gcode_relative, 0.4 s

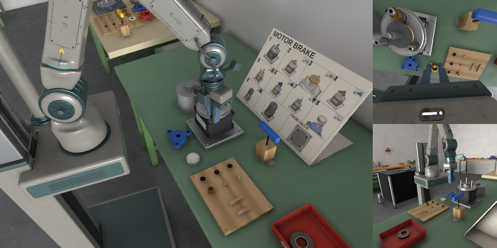R 457 -97 167, 0 0 -100, 42 -91 0, 17. Base. Camera 247 -672 737, 15 70 -70, 95 -29 -8

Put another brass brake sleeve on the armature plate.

G91 G1 X9.9 Y84.5 Z36.0 A0.2 B0.3 C-6.7 S0.1
